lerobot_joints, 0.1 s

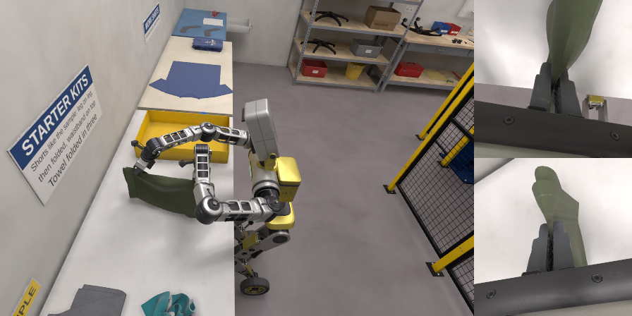R joints 104 -2 -93 41 -100 77 -121, 666 -22 1029, 51 -3 -86, -24 -96 -11, 4. L joints 113 22 -87 106 -68 100 -106, 356 55 1030, 3 10 -99, -20 -97 -11, 7. Torso joints 340. Base. Camera 314 882 2010, -10 -72 -68, -99 4 11
{"right_j1.pos": 103.9, "right_j2.pos": -1.5, "right_j3.pos": -93.1, "right_j4.pos": 40.6, "right_j5.pos": -100.1, "right_j6.pos": 76.9, "right_j7.pos": -120.9, "right_grip.pos": 3, "left_j1.pos": 113.3, "left_j2.pos": 22.4, "left_j3.pos": -87.4, "left_j4.pos": 106.3, "left_j5.pos": -68.1, "left_j6.pos": 100.5, "left_j7.pos": -106.4, "left_grip.pos": 6, "t1.pos": 339.7, "forward.pos": 0.0, "left.pos": 0.0, "turn_left.pos": 0.0}

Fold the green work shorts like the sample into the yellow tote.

{"right_j1.pos": 105.2, "right_j2.pos": -1.2, "right_j3.pos": -92.8, "right_j4.pos": 39.8, "right_j5.pos": -100.3, "right_j6.pos": 77.6, "right_j7.pos": -116.6, "right_grip.pos": 1, "left_j1.pos": 117.9, "left_j2.pos": 23.4, "left_j3.pos": -90.6, "left_j4.pos": 104.4, "left_j5.pos": -66.6, "left_j6.pos": 101.7, "left_j7.pos": -114.1, "left_grip.pos": 5, "t1.pos": 339.6, "forward.pos": -0.1, "left.pos": 0.0, "turn_left.pos": 0.0}
